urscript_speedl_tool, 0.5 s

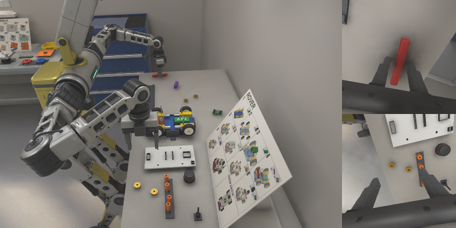R -110 570 605, -1 100 0, 100 1 5, 78. L -93 731 1433, 0 100 0, -20 0 98, 34. Base. Camera 753, -2 59 81, 100 3 0

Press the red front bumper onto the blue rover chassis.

speedl(in_tool([0.000, 0.000, 0.000, 0.00, 0.00, 0.00]), a=5) # right
rq_move(73) # right
speedl(in_tool([0.000, 0.000, 0.006, 0.00, 0.00, 0.00]), a=5) # left
rq_move(255) # left
set_base([0.000, 0.000, 0.000])
